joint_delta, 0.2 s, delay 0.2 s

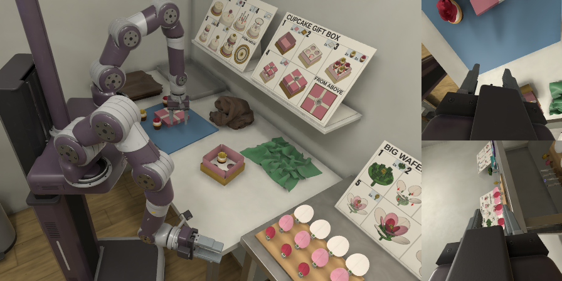R joints 22 50 85 58 0 -103 90, 437 -339 119, 93 -37 0, 0 0 -100, 47. L joints 31 31 28 117 3 3 56, 310 338 121, 1 0 -100, 100 0 1, 54. Torso joints 802. Base. Camera 338 -878 983, 8 78 -62, 100 -6 5

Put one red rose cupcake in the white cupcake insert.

R499500500500502501500500 L710532454554427462365500 B500500500
